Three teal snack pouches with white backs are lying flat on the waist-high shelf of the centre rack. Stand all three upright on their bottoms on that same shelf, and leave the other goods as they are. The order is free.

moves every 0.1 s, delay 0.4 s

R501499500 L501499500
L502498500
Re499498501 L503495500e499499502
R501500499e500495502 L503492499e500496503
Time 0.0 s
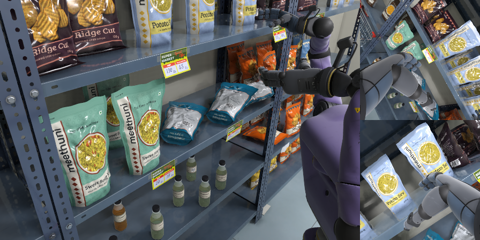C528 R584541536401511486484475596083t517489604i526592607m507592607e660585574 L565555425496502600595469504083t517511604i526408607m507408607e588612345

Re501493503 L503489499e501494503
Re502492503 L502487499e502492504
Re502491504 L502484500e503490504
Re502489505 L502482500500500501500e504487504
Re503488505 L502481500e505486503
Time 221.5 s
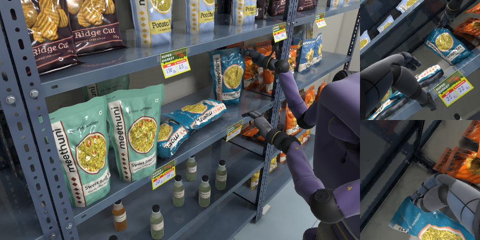C528 R578591601401486505505501600000t518534605i526544609m507544609e654662557 L573644512450553569534585459083t517511604i526408607m507408607e602644396

R497497498500500501500
R492495496500501501500
R486492495500502502500
R482491495500503503500
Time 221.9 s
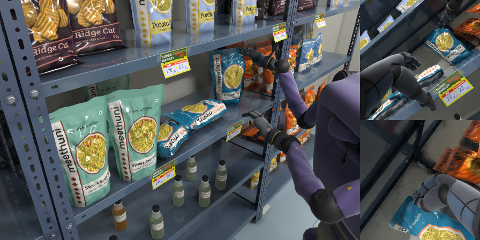C528 R578591601401486505505501600000t519534605i526545609m507545609e654662557 L573644512450553569534585459083t517511604i526408607m507408607e602644396

R480490495501504503500e475496496
R480489495501504503500e475495496
R483489497501505503500e476495494
R486490499501506503500
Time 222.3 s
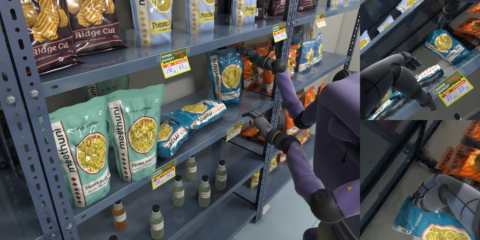C528 R573589600402484507507501600000t519534605i526544609m507545609e649661556 L573644512450553569534585459083t517511604i526408607m507408607e602644396

R491493502500507502500
R496494504500508501500
R498495505500511502500
R499495506501514502500
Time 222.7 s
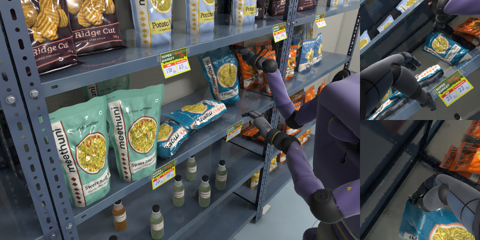C528 R564586600403480514514500599000t519534605i526544609m507544609e639659554 L573644512450553569534585459083t517511604i526408607m507408607e602644396

R499495506501516501500
R500495507500518502500e477494482
R501495506500519502500
R502495506501518501500
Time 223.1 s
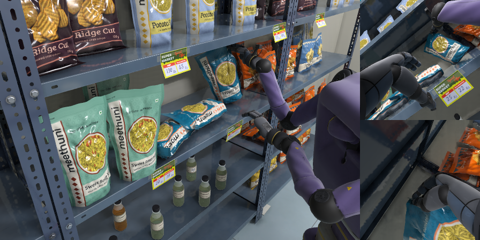C528 R561585603407478528528501596000t519534605i526544609m507544609e630658549 L573644512450553569534585459083t517511604i526408607m507408607e602644396

R502496506501517501500
R502496507500516501500
R503496507500515500500
R504497507500515500500
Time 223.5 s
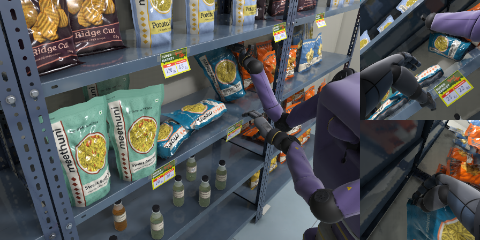C528 R561584607417476551553501585000t519534605i526545609m507545609e621656541 L573644512450553569534585459083t517511604i526408607m507408607e602644396

R505497508500516501500
R506497509500516501500
R507497510500516500500
R507497511500515500500
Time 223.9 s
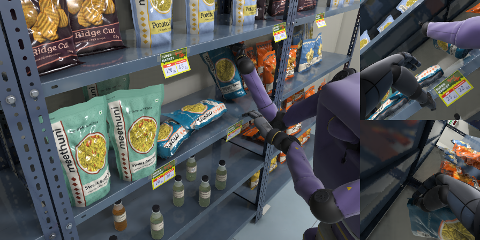C528 R562584610432476569571500570000t519535605i526545609m507545609e614653537 L573644512450553569534585459083t517511604i526408607m507408607e602644396

R507497511500515500500
R507497511500515500500
R508497510501515500500
R508497510501514500500
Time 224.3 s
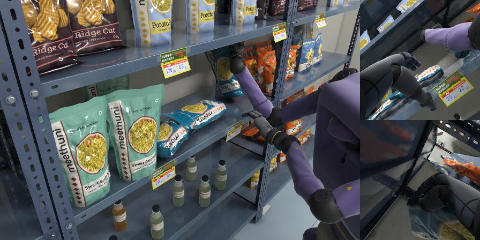C528 R564584615450476583586500552000t519534605i526545609m507545609e609648537 L573644512450553569534585459083t517511604i526408607m507408607e602644396

R508497509500512500500
R507497508500510501500
R506497507500509501500
R505497506500508500500
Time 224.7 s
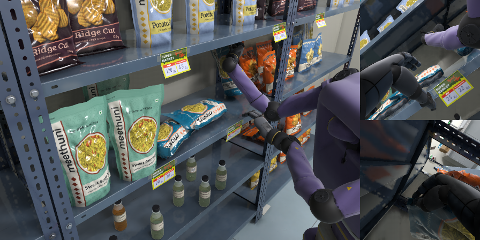C528 R567584621470476592595500531000t519535605i526545609m507545609e607642541 L573644512450553569534585459083t517511604i526408607m507408607e602644396

R504497504500505500500
R503498502500503500500
R503497500
hold
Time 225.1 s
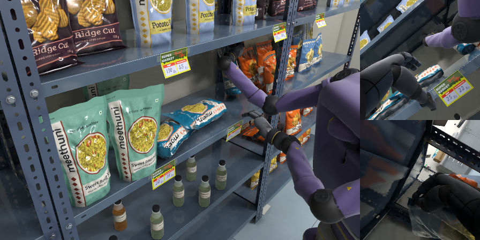C528 R570584625484476596599500516000t519535605i526545609m507545609e605636544 L573644512450553569534585459083t517511604i526408607m507408607e602644396

hold
hold
hold
Rt501526487
